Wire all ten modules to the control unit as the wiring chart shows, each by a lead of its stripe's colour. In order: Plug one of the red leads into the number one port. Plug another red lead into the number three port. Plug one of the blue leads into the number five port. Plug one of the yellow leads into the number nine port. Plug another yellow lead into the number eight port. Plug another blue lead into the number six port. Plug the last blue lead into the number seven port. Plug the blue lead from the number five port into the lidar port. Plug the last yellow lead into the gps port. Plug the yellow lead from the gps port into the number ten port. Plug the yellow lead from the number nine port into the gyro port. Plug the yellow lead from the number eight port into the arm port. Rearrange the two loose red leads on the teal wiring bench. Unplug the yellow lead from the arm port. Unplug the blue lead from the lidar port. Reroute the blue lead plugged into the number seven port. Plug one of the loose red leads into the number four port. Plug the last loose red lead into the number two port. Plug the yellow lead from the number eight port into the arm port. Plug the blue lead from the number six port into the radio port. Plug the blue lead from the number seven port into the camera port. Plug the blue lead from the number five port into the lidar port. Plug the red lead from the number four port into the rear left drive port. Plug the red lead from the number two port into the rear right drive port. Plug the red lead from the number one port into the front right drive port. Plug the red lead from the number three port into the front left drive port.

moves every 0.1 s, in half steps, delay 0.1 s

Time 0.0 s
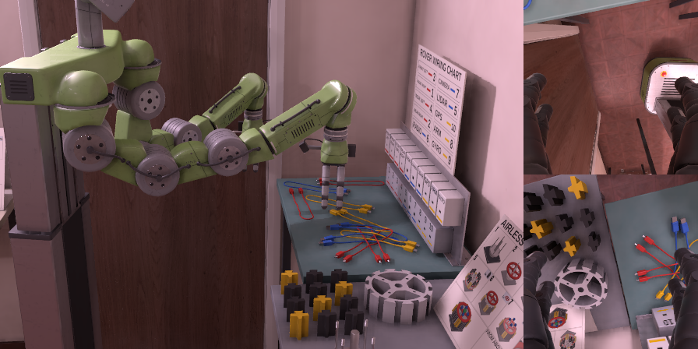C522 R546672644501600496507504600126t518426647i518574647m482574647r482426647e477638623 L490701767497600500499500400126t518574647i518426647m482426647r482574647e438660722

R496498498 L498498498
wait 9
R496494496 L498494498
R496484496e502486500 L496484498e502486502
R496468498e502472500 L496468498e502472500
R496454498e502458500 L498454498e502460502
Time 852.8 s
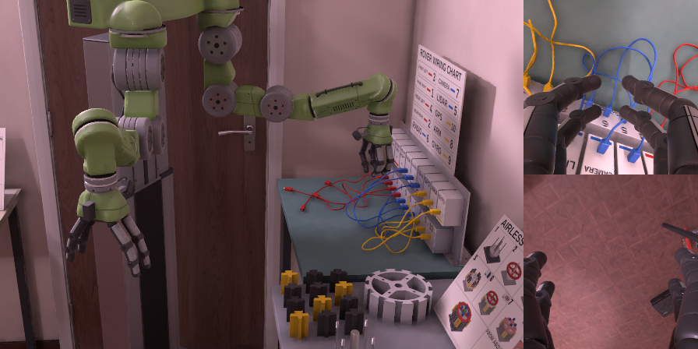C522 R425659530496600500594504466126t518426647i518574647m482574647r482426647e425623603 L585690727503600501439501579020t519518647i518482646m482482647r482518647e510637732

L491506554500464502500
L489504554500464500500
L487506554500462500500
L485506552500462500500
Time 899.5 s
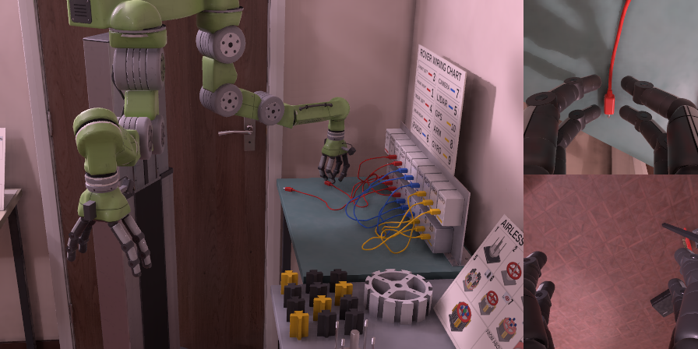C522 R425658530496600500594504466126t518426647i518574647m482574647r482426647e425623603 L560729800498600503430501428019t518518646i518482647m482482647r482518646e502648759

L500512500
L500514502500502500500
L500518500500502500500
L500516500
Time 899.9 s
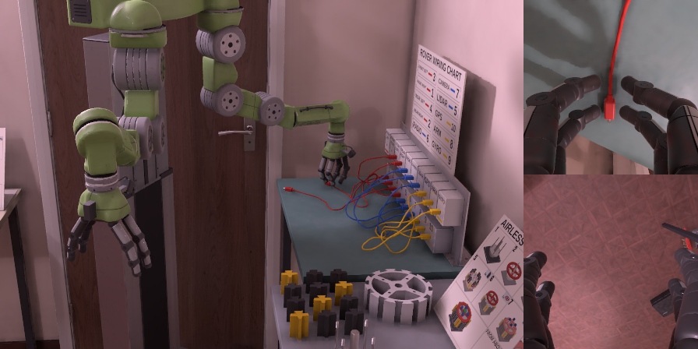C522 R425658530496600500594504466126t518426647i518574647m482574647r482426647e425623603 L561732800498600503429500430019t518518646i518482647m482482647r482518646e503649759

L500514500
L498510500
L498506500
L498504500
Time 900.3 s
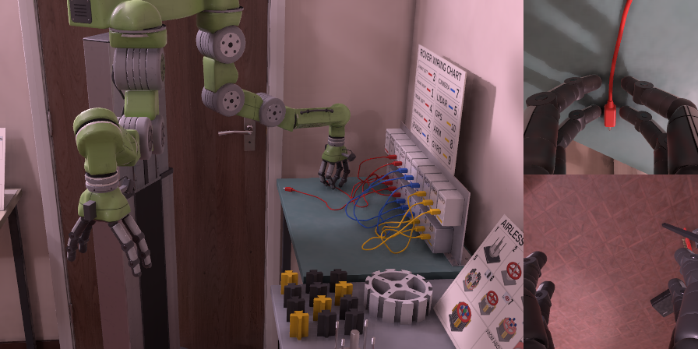C522 R425658530496600500594504466126t518426647i518574647m482574647r482426647e425623603 L561734800498600503429500430019t518518646i518482647m482482647r482518646e503650760

hold
L498502502
hold
L498502500
hold
Lt501498500i500502500m500503500r500498500
Lt500496500i500505500m500505500r500496500
Lt500495500r500496500
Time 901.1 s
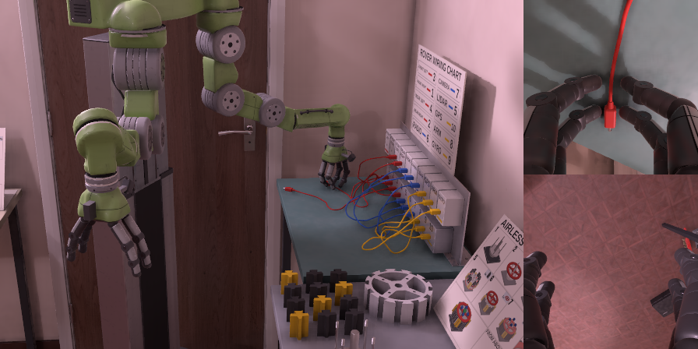C522 R425658530496600500594504466126t518426647i518574647m482574647r482426647e425623603 L561734800498600503429501430017t518517646i518483647m482483647r482517646e503650760

Lt500495500i500505500m500505500r500496500
Lt500496500i500505500m500505500r500496500
Lt500496500i500505500m500501500r500500501
Lt500496500i500505500
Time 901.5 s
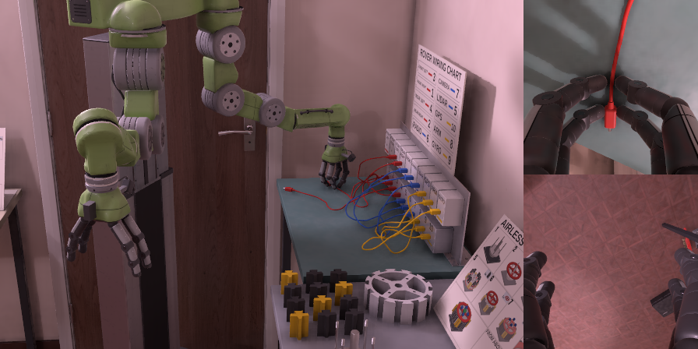C522 R425658530496600500594504466126t518426647i518574647m482574647r482426647e425623603 L561734800498600503429501430004t518510646i518490647m482487647r482514647e503650760

Lt500496500i500505500m500500499r500500499
Lt500496500i500505500
Lt500495498i500508497m500510497r500490497
Lt500484491i500523486m500527487r500473487
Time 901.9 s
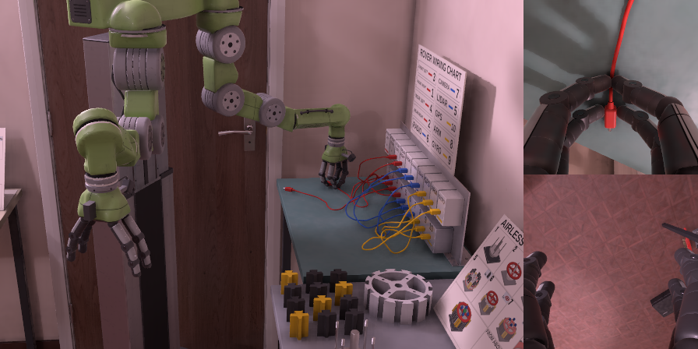C522 R425658530496600500594504466126t518426647i518574647m482574647r482426647e425623603 L561734800498600503429501430000t518507647i518493647m482486647r482515646e503650760

L498498500500502500500t500474483i500536473m500540475r500460475
L498490500500504500500t500473481i500538470m500542471r500458471
L498482500500506500500i500537471
L500476498500506500500i500537472
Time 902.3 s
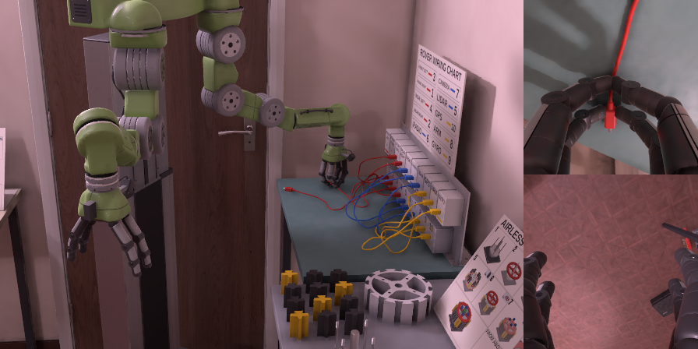C522 R425658530496600500594504466126t518426647i518574647m482574647r482426647e425623603 L561733800498600503427501431000t518505645i518496645m482488646r482511646e502650759

L500474498500508500500r500459472
L498478498500508500500t500474482
L498486500
hold
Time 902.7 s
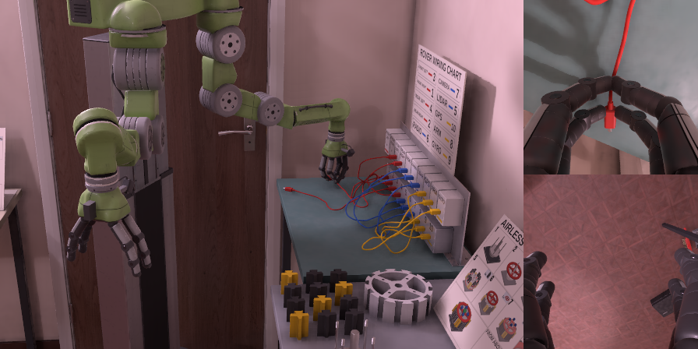C522 R425658530496600500594504466126t518426647i518574647m482574647r482426647e425623603 L561729800498600503424501435000t518505645i518496645m482488646r482511646e502649758

hold
hold
hold
L498498500500502500500
L498496500500504500500
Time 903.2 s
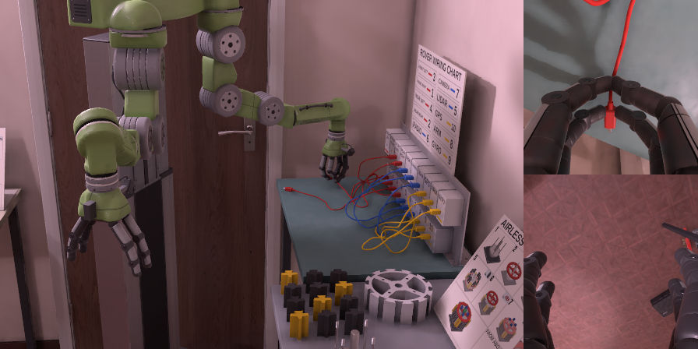C522 R425658530496600500594504466126t518426647i518574647m482574647r482426647e425623603 L561728800498600503424501435000t518505645i518496645m482488646r482511646e502649759

L498494498500508500500
L498494498500512500500
L498492496498516500500
L496488494498518500500
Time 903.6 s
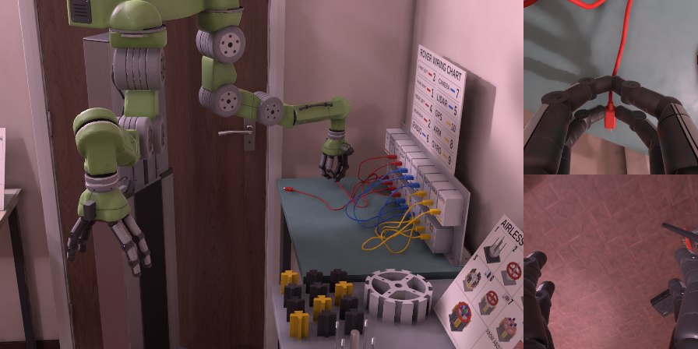C522 R425658530496600500594504466126t518426647i518574647m482574647r482426647e425623603 L561727800498600503420501440000t518505645i518496645m482488646r482511646e502649758

L496484494500524500500
L496484492500528500500
L496480490500532500500
L494480490498534500500
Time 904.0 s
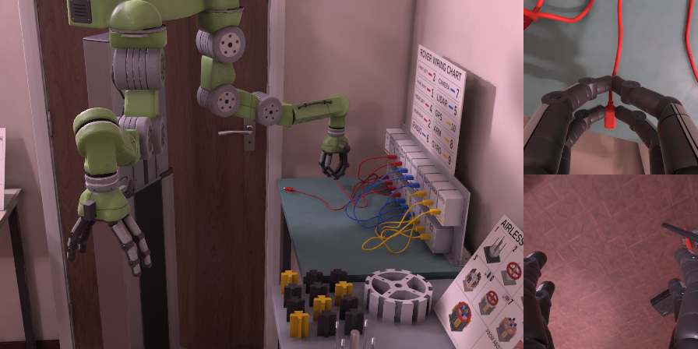C522 R425658530496600500594504466126t518426647i518574647m482574647r482426647e425623603 L560724799499600503410500456000t518505645i518496645m482488646r482511646e500648757

L496478490498536500500
L494480492500536500500
L498478492500536500500
L500478492498536500500
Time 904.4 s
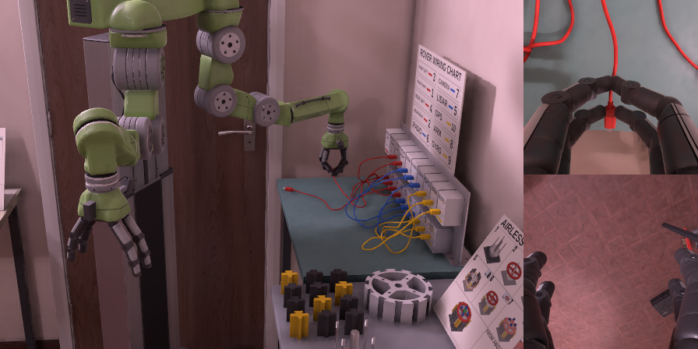C522 R425658530496600500594504466126t518426647i518574647m482574647r482426647e425623603 L560720798500600503402501481000t518505645i518496645m482488646r482511646e499648755

L502478492498538500500
L504478492500538500500
L506476496500536500500
L510476498500536500500
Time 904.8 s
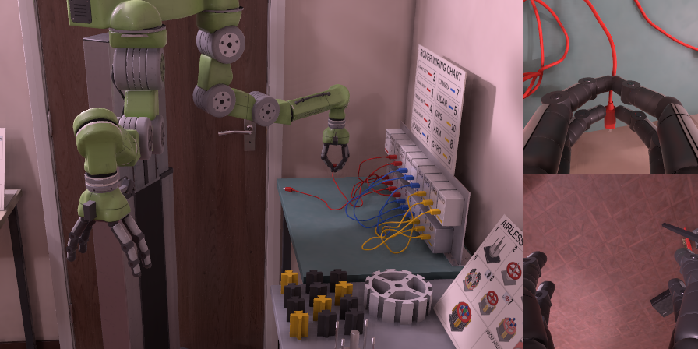C522 R425658530496600500594504466126t518426647i518574647m482574647r482426647e425623603 L561714797501600503401501512000t518505645i518497645m482488646r482511646e498647755

L510478498500536500500
L512478500500536502500
L512476500498536502500
L512476498498536500500
